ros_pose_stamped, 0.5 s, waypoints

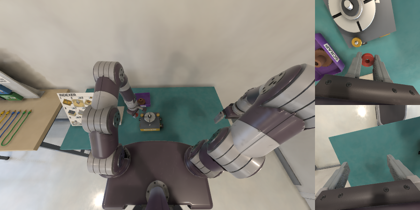R 266 -392 305, 0 0 -100, 0 100 0, 94. L 403 170 118, 1 0 -100, -86 50 -1, 30. Base. Head 0 57. Camera 12 -1 865, 54 0 -84, 0 -100 0
right_pose: {position: {x: 0.2663, y: -0.3920, z: 0.3051}, orientation: {x: 0.000, y: 1.000, z: 0.001, w: 0.002}}
right_gripper: {position: 0.0940}
left_pose: {position: {x: 0.4027, y: 0.1696, z: 0.1180}, orientation: {x: -0.498, y: 0.867, z: -0.002, w: 0.006}}
left_gripper: {position: 0.0300}
base: {forward: 0.0000, left: 0.0000, turn_left: 0.000}
head: {pan: -0.002, tilt: 0.995}

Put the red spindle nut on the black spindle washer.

right_pose: {position: {x: 0.2665, y: -0.3926, z: 0.3050}, orientation: {x: 0.000, y: 1.000, z: 0.000, w: -0.001}}
left_pose: {position: {x: 0.3965, y: 0.0773, z: 0.1573}, orientation: {x: -0.820, y: 0.573, z: -0.002, w: 0.001}}
left_gripper: {position: 0.0000}
base: {forward: 0.0001, left: -0.0002, turn_left: 0.000}
head: {pan: -0.001, tilt: 0.992}
